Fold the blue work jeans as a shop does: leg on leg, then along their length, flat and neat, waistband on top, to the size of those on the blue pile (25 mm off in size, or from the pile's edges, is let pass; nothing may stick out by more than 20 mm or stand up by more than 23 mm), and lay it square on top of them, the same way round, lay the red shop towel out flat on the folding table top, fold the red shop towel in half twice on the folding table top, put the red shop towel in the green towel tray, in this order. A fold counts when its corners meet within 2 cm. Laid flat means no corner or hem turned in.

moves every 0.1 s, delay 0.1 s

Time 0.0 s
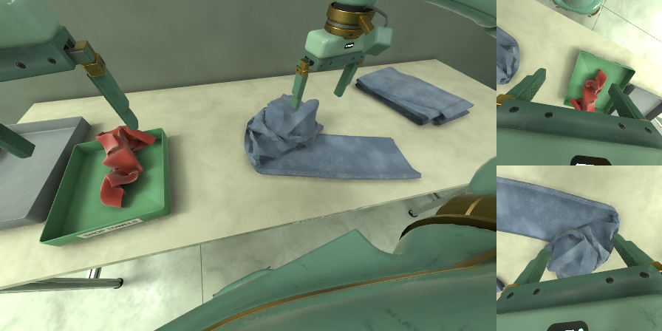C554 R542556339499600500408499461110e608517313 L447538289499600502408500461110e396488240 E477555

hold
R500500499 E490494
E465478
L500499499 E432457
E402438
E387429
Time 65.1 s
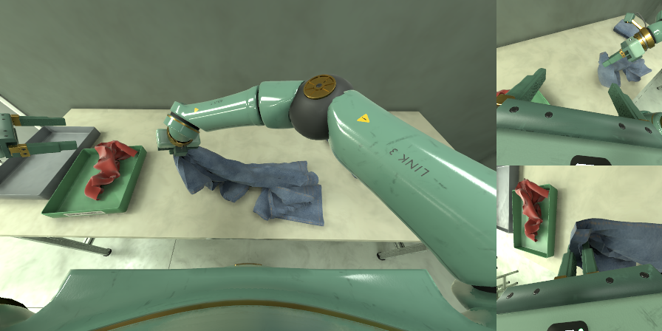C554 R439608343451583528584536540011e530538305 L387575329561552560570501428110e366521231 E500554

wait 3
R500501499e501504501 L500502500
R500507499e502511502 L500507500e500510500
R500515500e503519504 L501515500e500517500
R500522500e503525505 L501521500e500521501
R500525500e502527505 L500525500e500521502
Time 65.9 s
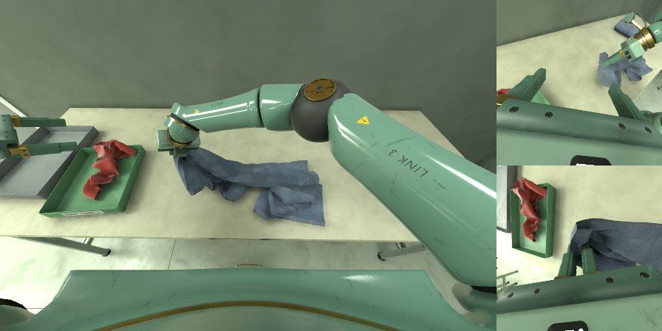C554 R439608342451583528584536540011e530541305 L387576328561552560570500428110e365523230 E500554

R500523500e502525505 L500523500e500519503
R500520500e502522506 L501520500e501518502
R501520500e503523506 L501521499e501519502
R501519500e503522506 L500519499e501518502
R500519499e502521506 L500518500e501516502
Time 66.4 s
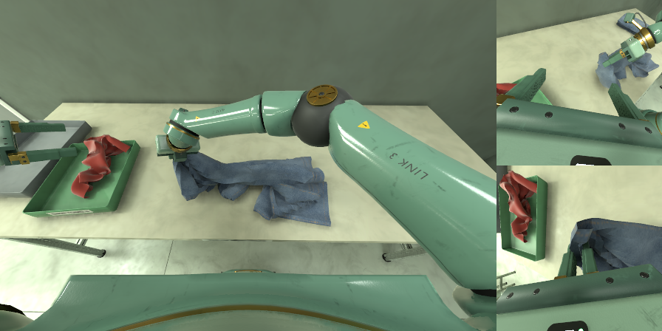C554 R439610339451582528584536540011e532543305 L387578324561552560570501428110e366522227 E500554

R500519499e502522506 L500519500e501517502
R500518499e502522507 L500518499e501517501
R500519500e503523507 L501518499e501517501
R501518500e503524508 L501518499e501517501
R501513499e505522508 L500513499e502515500
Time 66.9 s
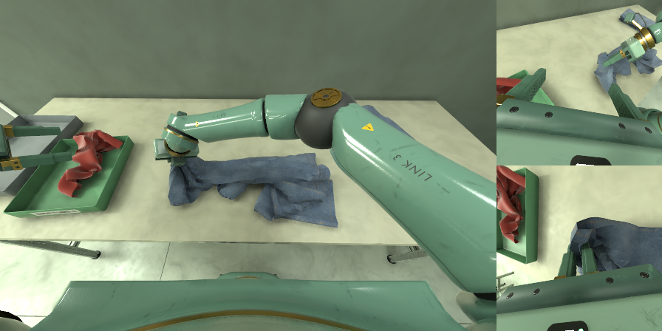C554 R439610335451583528584536540011e533544305 L388577320561552560570501428110e366521224 E500554

Re504515506
hold
hold
R500500499
hold
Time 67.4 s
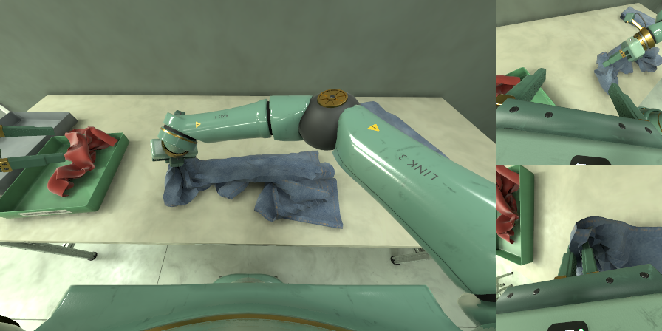C554 R439607333451582528584536540011e534543305 L387575318561552560570501428110e367518222 E500554

R500500500500500500540
R500500500500500500540
R500500499500500500540
R500500499500500500526
hold
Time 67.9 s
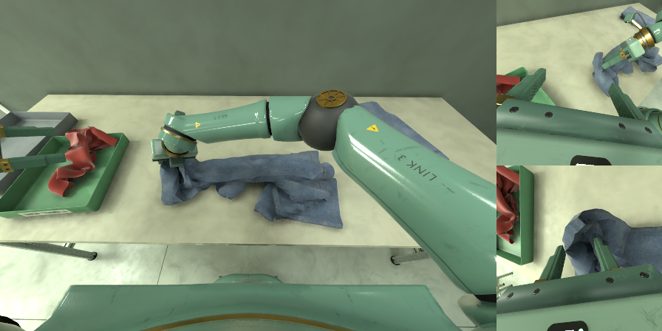C554 R439607332451583528584536540064e534543304 L387575318561552560570501428110e367518222 E500554

hold
R501498500
R505481499
R510461497
R514453495
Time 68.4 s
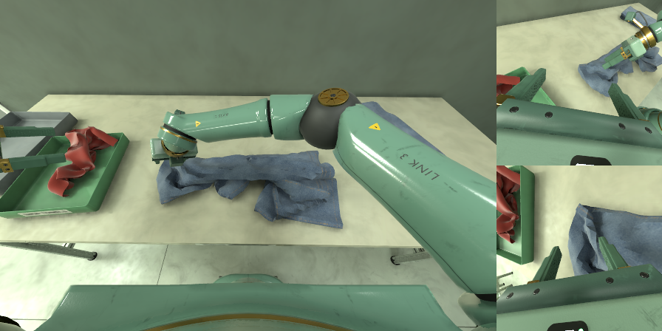C554 R440602332451582528584536540066e537538306 L387575318561552560570501428110e367518222 E500554

R517457495
R522468496499501499500
R526480497498502499500
R531486499498503500500
R536488501498503500500
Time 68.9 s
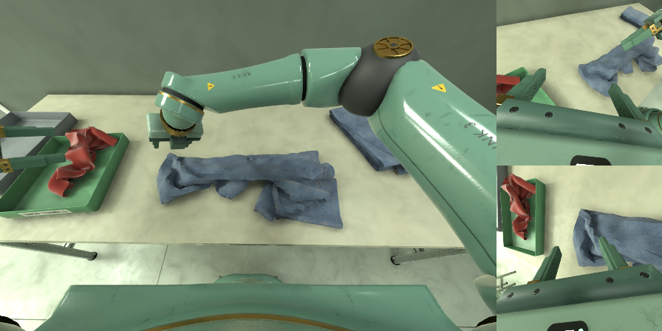C554 R451585330452583529585536538066e550527309 L387575318561552560570501428110e367518222 E500554

R541489501497503499500
R544490502497503499500
R547491503497503499500
R550492503497503499500
R553493504497503499500
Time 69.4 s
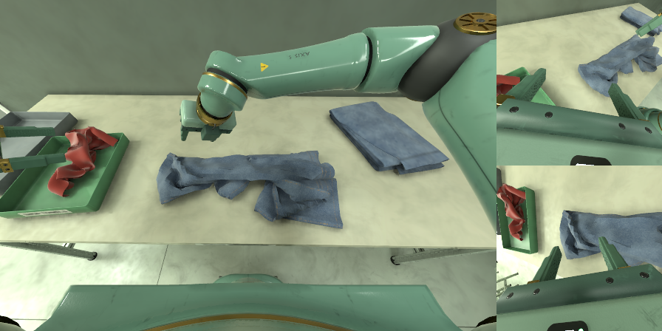C554 R473579332454584528587537531066e572523309 L387575318561552560570501428110e367518222 E500554

R555494505497503499500
R555496505497503499500e547495486
R554497505497503499500
R550499506497503499500
R548501507496503499500
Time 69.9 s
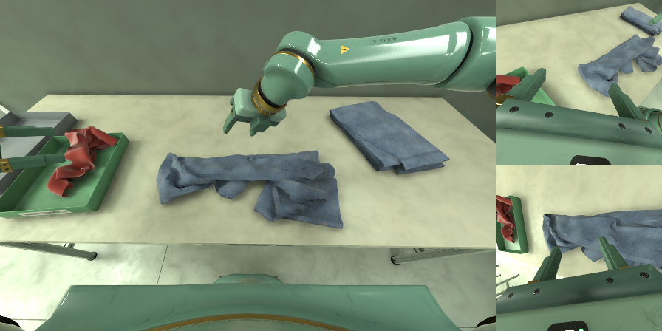C554 R501576335456586527589538525066e597521301 L387574318561552560570501428110e367518222 E500554

R546503508495504500500
R545503508495504501500
R545504507495504502500
R545504506495504502500
R545505505494505501500e525504479
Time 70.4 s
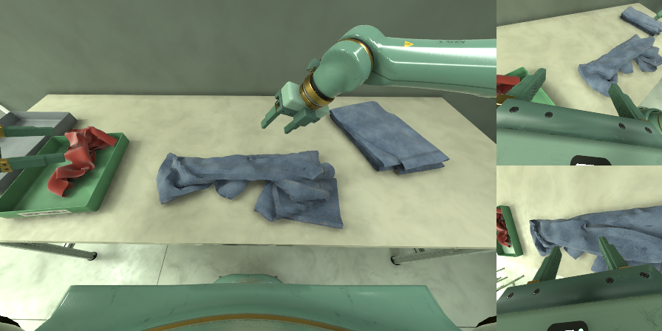C554 R526578339456587522590541515066e614525291 L387574318561552560570501428110e367518222 E500554

R543506505494505501500
R543509506495504502500
R545512507495504502500
R545514507494505502500
R543514507494505502500
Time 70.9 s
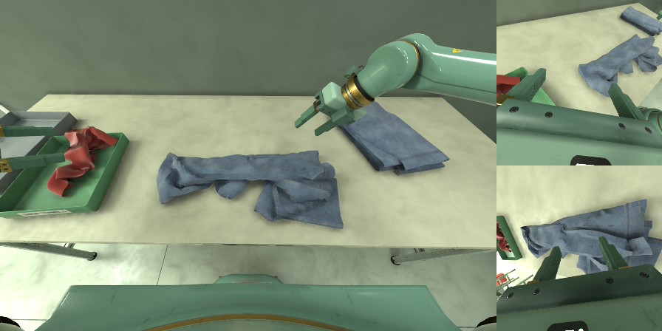C554 R549583343455587517589545504066e624530281 L387574318561552560570501428110e367518222 E500554

R543515507495504501500
R544516509495504501500
R543518509494504502500
R542519509495505502500
R541520508495505501500e501505499
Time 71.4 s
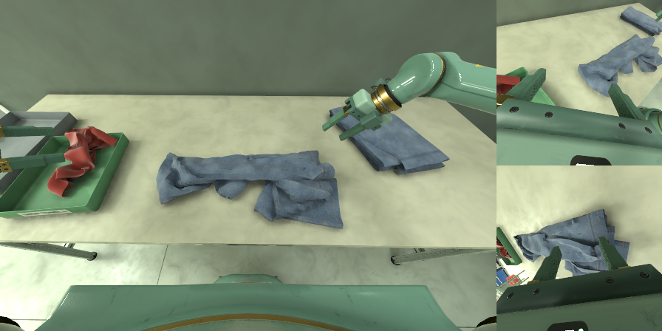C554 R572591347452587512587549492066e628535276 L387574318561552560570501428110e367518222 E500554

R540519507495504501500
R528512505497503501500
R512505501
hold
R499500499
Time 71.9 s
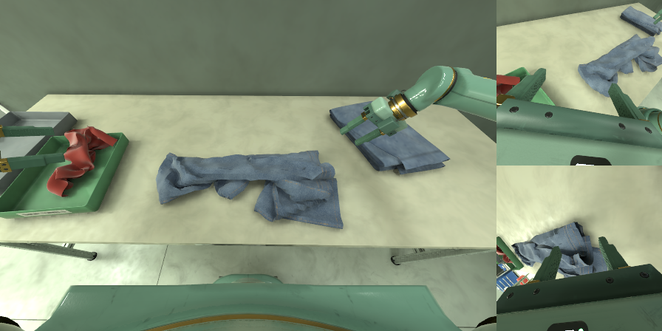C554 R586598350451587509585550484066e628536276 L387574318561552560570501428110e367518221 E500554

hold
hold
R493506500500500503500
R486513500501500505500
R483517500501500506500
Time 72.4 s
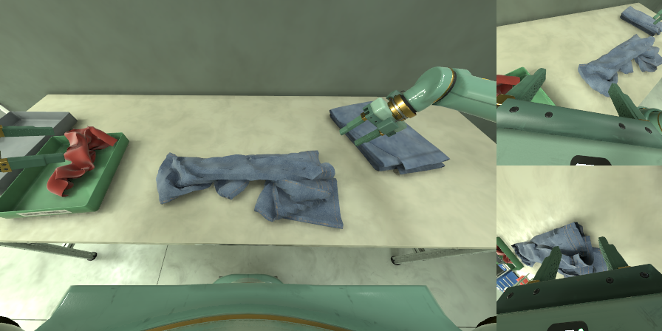C554 R584600350449586509584552484066e627538277 L387574318561552560570501428110e367518222 E500554

R484516500501500506500
R485515500501500507500
R485515500501500507500
R484515501502500506500
R483515503502500506500
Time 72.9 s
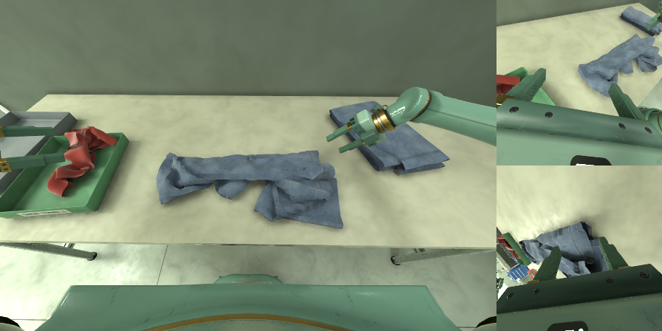C554 R575609350440579510578561485066e626544278 L387574318561552560570501428110e367518222 E500554

R483516503501500505500
R485517502500500503500
R485516501
R485516502
R486516502
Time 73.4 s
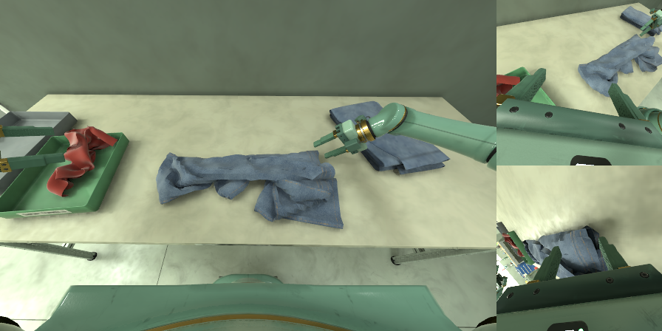C554 R567617351435575511574566486066e622550282 L387574318561552560570501428110e367518222 E500554

R487515502
R493509501
R497503500
R500500500501500500500
R500500499501500500484
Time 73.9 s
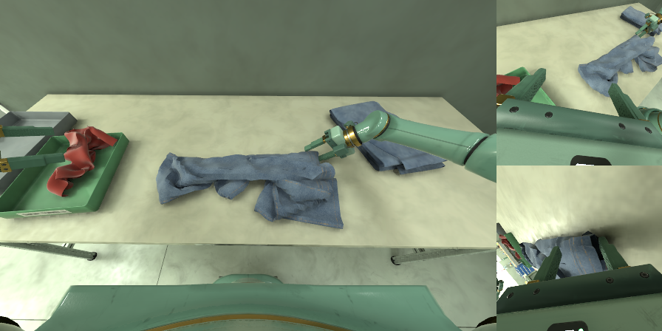C554 R562623352435575511574566486066e619553284 L387574318561552560570501428110e367518222 E500554

hold
hold
R500499500
R500499500500500500483
hold
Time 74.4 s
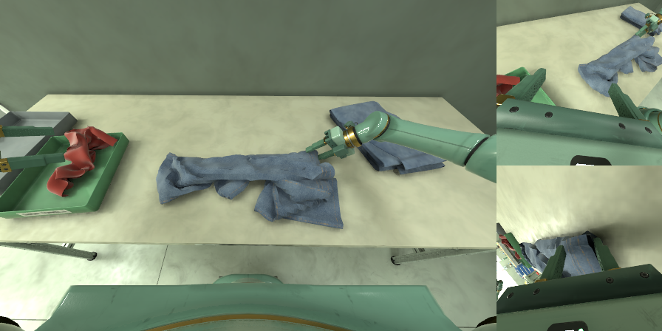C554 R563623352435575512574566487037e620553284 L387574318561552560570501428110e367518222 E500554

R500499499500500500490
R500499499500500500490
R500500500500500500493
R500500500
hold
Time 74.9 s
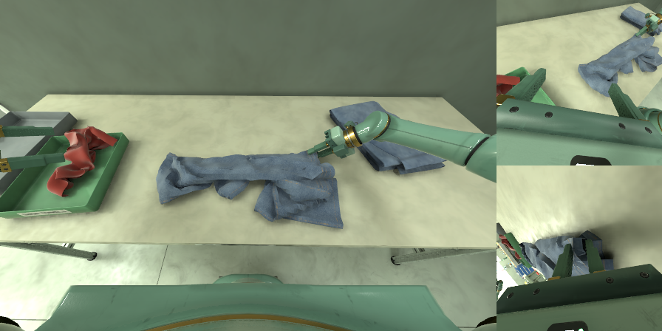C554 R562623352435575512574566487017e620553284 L387574318561552560570501428110e367518222 E500554

hold
R500499500500500500492
R500499500500500500492
R500500500500500500494
R501500500500500500494
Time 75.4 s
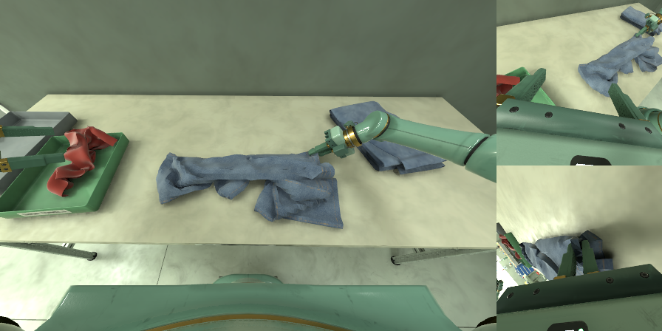C554 R562622352435575511574566487011e620553284 L387574318561552560570501428110e367518222 E500554

R501500499500500500495
R500499499
hold
hold
R500500500
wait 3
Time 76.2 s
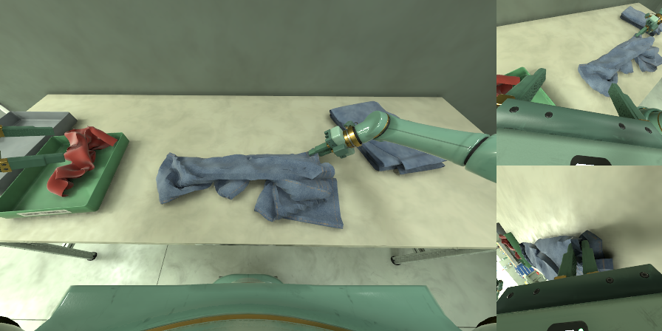C554 R562623352435575511574566487011e620553284 L387574318561552560570501428110e367518222 E500554

hold
R499485498500502500500 L506497499501500499500
R497470496500504501500 L511495498501500499496
R497462496500504501500 L513493498501500499500
R497462498500504500500e508479493 L513493499501500499497
R497462499500504500500 L513493501502500498500
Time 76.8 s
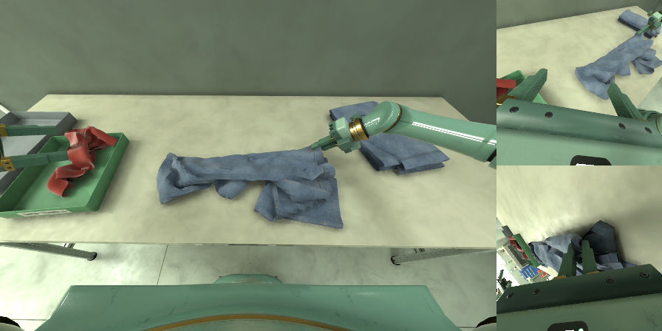C554 R561609351436575515573566482011e624546280 L392572318562550560570501428103e367517220 E500554

R498462497500504500500 L512493500
R497463496500504501500 L513493500501500499500
R496462497500504501500 L513493500501500499496
R495463497500504500500 L514494500501500498500
R495464497500504500500 L514494499502500498500
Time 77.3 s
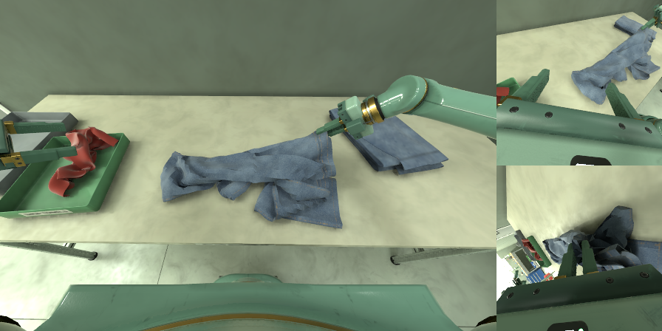C554 R559590350437575521571566476011e628538276 L399570319563547562570500428099e367516219 E500554

R495464498501505501500 L514493499
R495464498501506502500 L514493499501500499496
R495464497502507502500 L514493500501500499500
R494463497502507503500e505486491 L513493500502500498497
R494462497503507503500 L513493499
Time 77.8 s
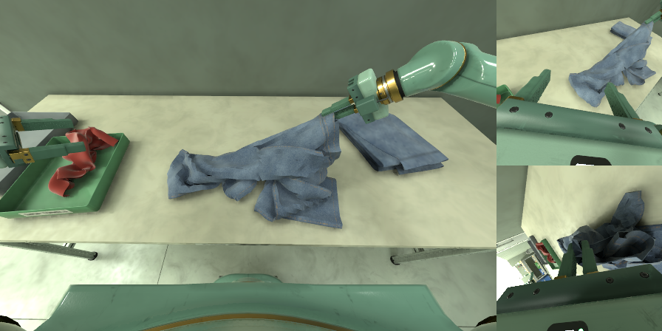C554 R556571348438572530566569470011e630531272 L407566319564544563570501428092e368516218 E500554

R494462497503508503500 L513493499501500499500
R494462497503508503500 L513492500501500499500
R494463497503508503500 L513493500502500498496
R495463497503508503500 L513493500
R496462498503508503500 L513493500501501499500
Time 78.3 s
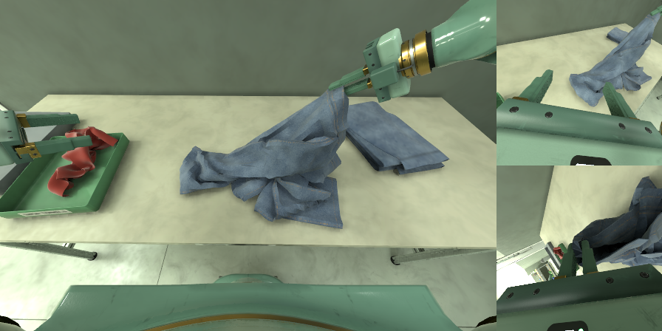C554 R553551347440567543557574465011e632525269 L414562319565541564570501429088e368515217 E500554

R496463497503508503500 L513493499501501499500
R495463497503507503500 L513494499502500498496
R495463497503507503500 L512494499
R494461496503508503500e497484498 L513493499501500499497
R494462496503508503500 L513493499501500499500
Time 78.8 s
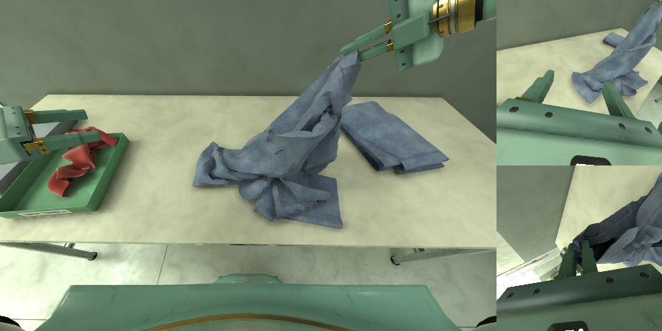C554 R550532345443562554548578461011e631519267 L421559319566538565570501428081e368515217 E500554

R494462496503508503500 L513493499502500498500
R495462496503508503500 L513493499
R495462496503508503500 L512495499501500499496
R495462496503508503500 L513495499501500499500
R494461497503508502500 L514494500501500498500
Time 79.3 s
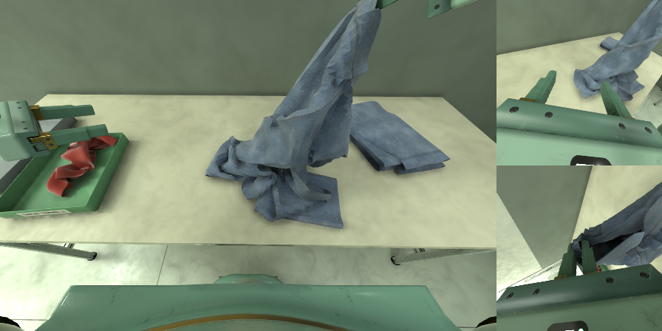C554 R547512343449556565538583458011e628510268 L427556319567535566570501428077e368516218 E500554

R495460498503508502500 L514493500502500498500
R495461499504508503500e490478500 L513494500502500499496
R493461498504508503500 L513493500501500499500
R492462497503508503500 L513493500501500499497
R492463497503508503500 L513494501501500498500
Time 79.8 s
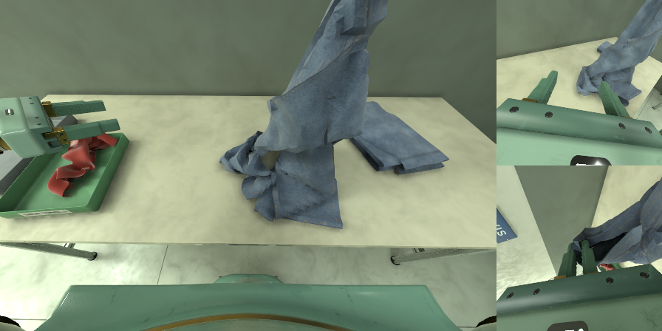C554 R544493343457551575528586457011e622499269 L435553319568532566570501428070e367517221 E500554

R493464497504508503500 L513494501502500498500
R493463497504508503500 L512493500
R492462496503508503500 L513493498501500499496
R492463496503508503500 L513494498501500499500
R494465496503508503500 L511494499502500498500
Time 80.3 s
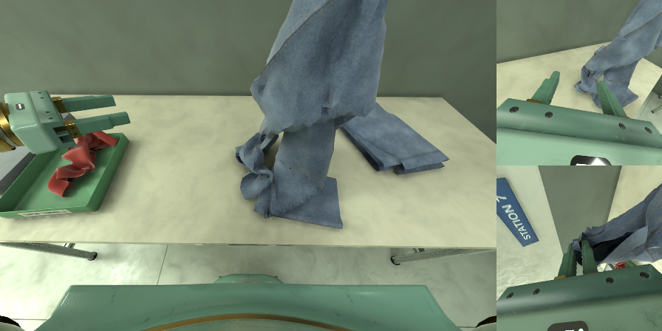C554 R539474342466545583517589458011e613488269 L442550320568529567570501429066e367517224 E500554

R497477497503505502500 L507495499
hold
hold
R501499499500500500500
hold
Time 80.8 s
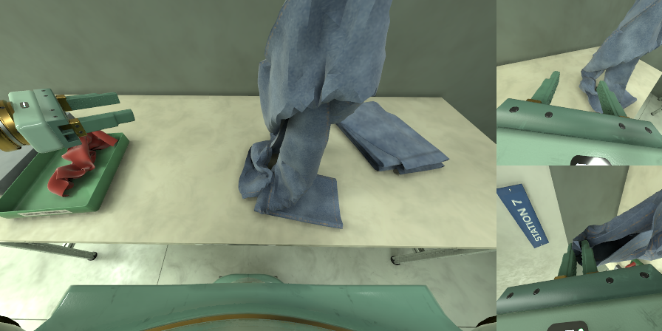C554 R539468341469543585514590460011e610485269 L443549319569527567570501428066e366518224 E500554

hold
hold
hold
L500500500
hold
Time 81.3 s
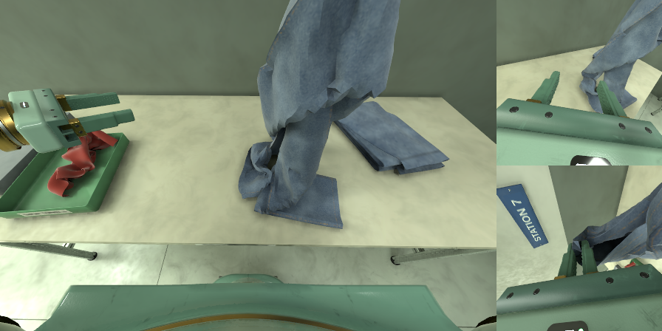C554 R538468341469543585514590459011e610485269 L443549320569527567570501428066e366518224 E500554

L500499500
hold
hold
hold
hold
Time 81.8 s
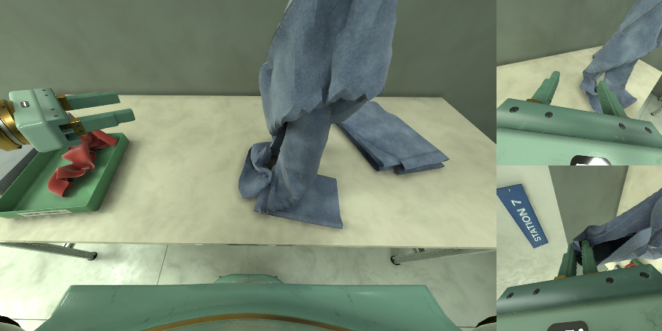C554 R538468341469543585514590459011e610485269 L443549320569527567570501429066e366518224 E500554

hold
E499492
E497468
E495434
E493403
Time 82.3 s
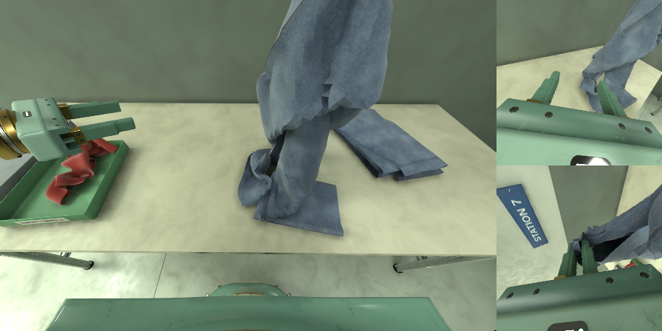C547 R537470340468543584515590460011e610487268 L442551318568527568571501429066e367520221 E499548

E492387
E491391
E493414
E496448
hold
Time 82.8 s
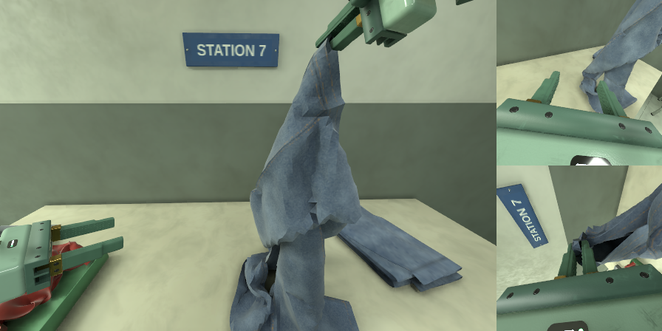C518 R533481337465543583516590460011e608498269 L439561311565527571574501432066e367530211 E497519

hold
hold
hold
hold
hold
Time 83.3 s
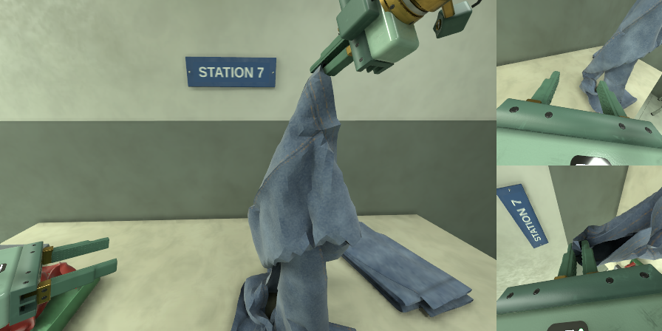C516 R533482337464543583516590460011e608498269 L439562310565527571574501433066e367531211 E497517

hold
hold
hold
hold
hold
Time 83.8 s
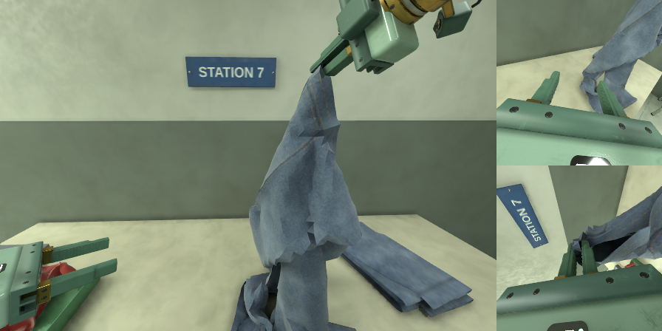C516 R533482337464543583516590460011e608498269 L439562310565527571574501433066e367531211 E497517

hold
hold
hold
hold
hold
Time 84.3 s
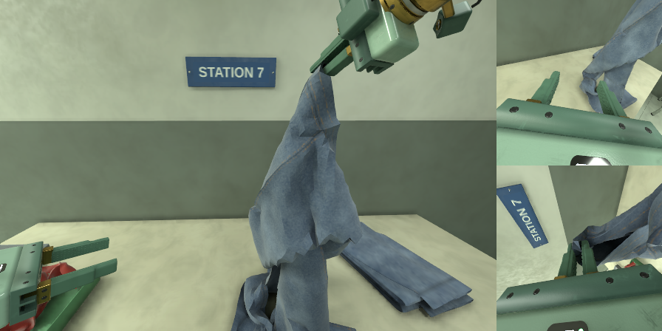C516 R533482337464543583516590460011e608498269 L439562310565527571574501433066e367531211 E497517

hold
hold
hold
R505496500500506497500
R510493501500511495500e489489497
R511491500501514493500e486488499
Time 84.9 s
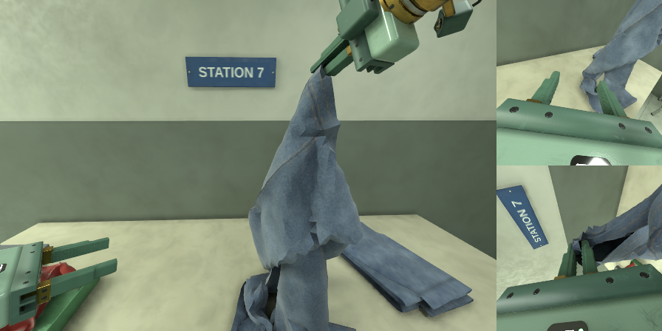C516 R534481338470544585517590459011e606496268 L439562310565527571574501433066e367531211 E497517

R511492500500514493500
R511492499500514493500e484488499
R512491499500514493500
R511492499500514493500
R511492498501514493500
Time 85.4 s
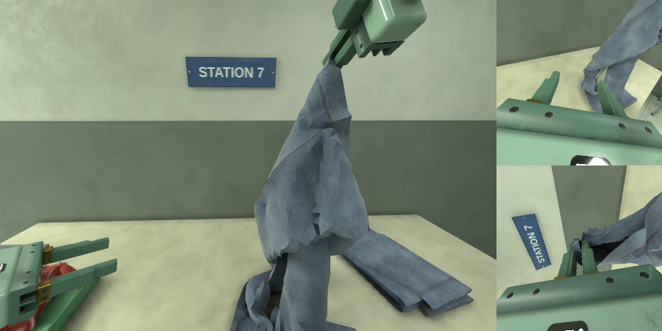C516 R540477338498547588517587454011e598489266 L439562310565527571574501433066e367531211 E497517

R511492498501514493500
R512491498500513493500
R512490498500513493500
R511490498500514493500
R511490498500514493500
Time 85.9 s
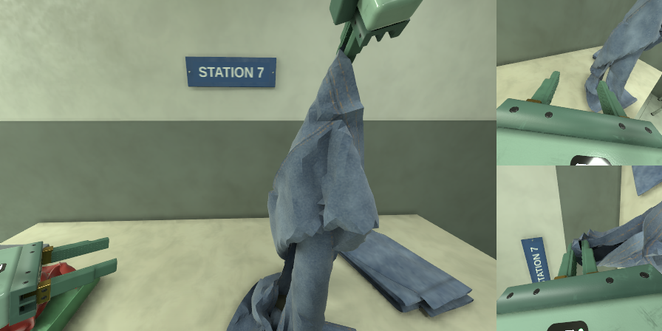C516 R546474338525546585516585450011e588482261 L439562310565527571574501433066e367531211 E497517

R511491498500514492500
R512491498500513492500
R512491497500513493500
R512491496501514493500e480495498
R512491496501514493500
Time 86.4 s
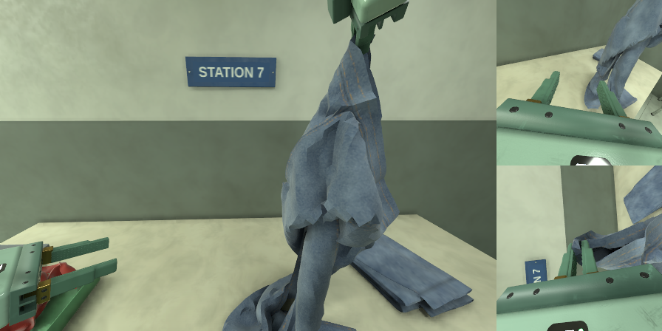C516 R552470338551542575514583445011e577478258 L439562310565527571574501433066e367531211 E497517

R512491498500514493500e480497502
R511490497500513493500
R506493497500508495500
hold
hold
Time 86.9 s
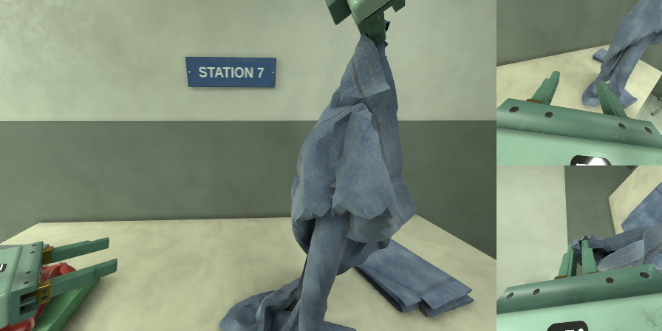C516 R557467337569536563511581443011e570477259 L439562310565527571574501433066e367531211 E497517

hold
hold
R500499499500500499500
hold
R500496499 L500497499
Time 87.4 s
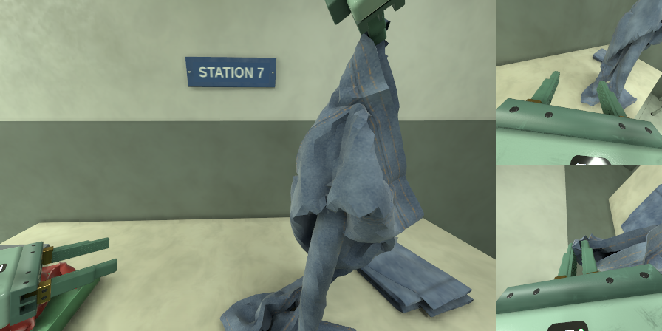C516 R557467337569536563511581442011e570477259 L439562310565527571574501433066e367531211 E497517

R500492498e500495500 L500492498e501493499
R500488498501500499500e500490499 L500488498e500489499
R500485497e499486497 L500486498e499487500
R500482498e497484496 L500483498e499485500
R500479498501500500500e497481496 L500479499e499482499
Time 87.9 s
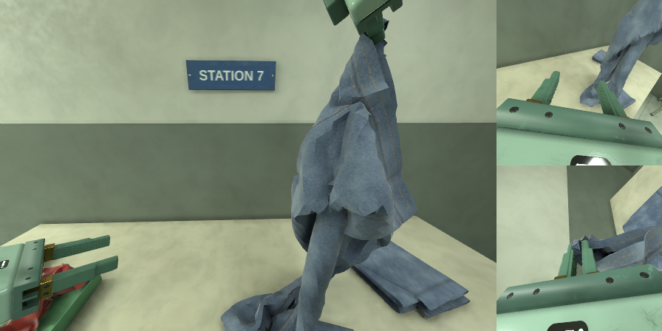C516 R556466338569535564512581443011e569476260 L439561312565527571574501433066e367530212 E497517

R500475498e496480497 L500476499e500479500
R500472498e494480497 L500473499e500477499
R500474499e494480498 L500475499e500478499
R500476499e496480498 L500478499e500480500
R500478499e498480498 L500480499e499481500
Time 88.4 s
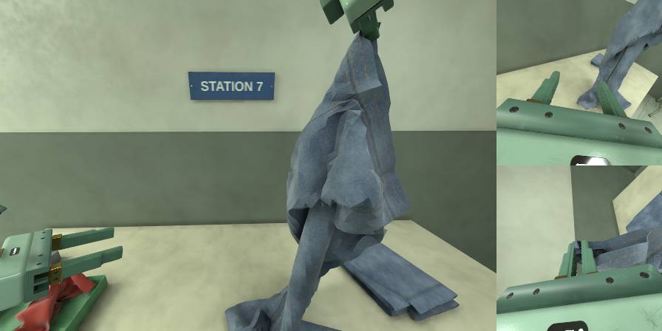C516 R556465342569535564511581443010e566476262 L438559316565527571574501433066e367529216 E497517

R500478499e498480498 L500479499e499481500
R500478499e497480498 L500478499e500480500
R500479499e498480498 L500479499e500481501
R500478499e498480498 L500480500e500481501
R500476499e496480499 L500478500e500479500
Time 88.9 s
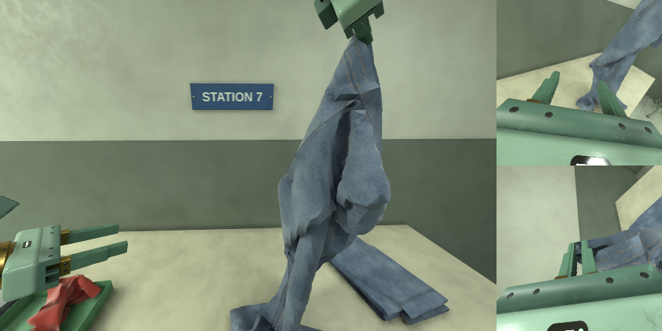C516 R556465346569535564511581443010e565477264 L438560319565527571574501433066e366530219 E497517

R500477499e497481499 L500478499e500480500
R500479499e498480499 L500479499e500480500
R500479499e498480498 L500480499e500481500
R500479499e498480499 L500480499e500481500
R500479499e498480499 L500480499e500481500
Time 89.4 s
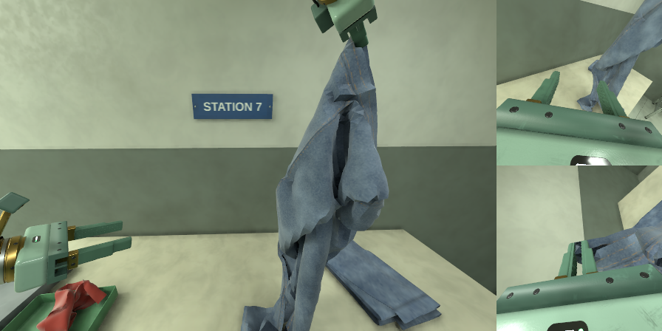C516 R556465348569535564511581443010e563478266 L438560322565527571574501433066e366531222 E497517

R500478499e498480499 L500480500e500481501
R500478499e498480499 L500480500e500481501
R500477499e497480500 L500478499e500480500
R500478499e497480500 L500478499e500480500
R499479499e498481500 L500480499e500481500
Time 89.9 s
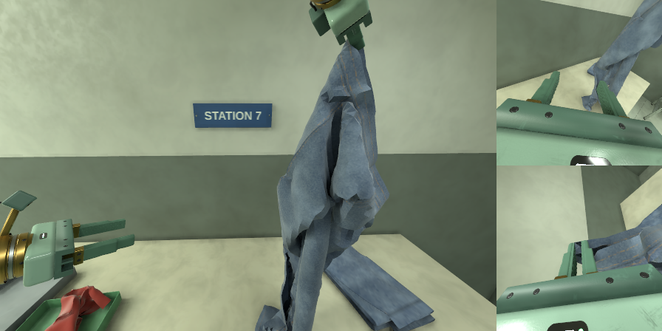C516 R556465351569535564511581443010e562478268 L438560324565527571574501433066e366531224 E497517

R499479499e498480499 L500480499e500481501
R500478499e498480499 L500479499e500480500
R500478499e498480500 L500480499e500481501
R500478499e498480500 L500480499e500481501
R500478499e498480500 L500479500e500480501
